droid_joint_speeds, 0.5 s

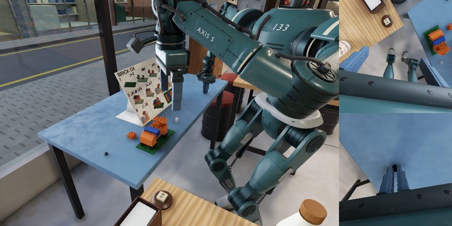R joints 44 111 -119 109 -102 17 -33, 61 -540 18, 0 0 -100, 58 -82 0, 9. L joints 85 30 -61 84 83 -116 51, 512 169 359, 0 0 -100, 0 -100 0, 110. Torso joints 377. Base. Camera 634 619 575, -23 -84 -50, -97 26 0

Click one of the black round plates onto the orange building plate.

[0.04, 0.15, 0.10, 0.12, 0.06, 0.15, -0.09, 1.00, 0.00, 0.01, 0.00, 0.00, 0.00, 0.00, 0.00, 0.00, 0.001, 0.000, 0.000, 0.000]
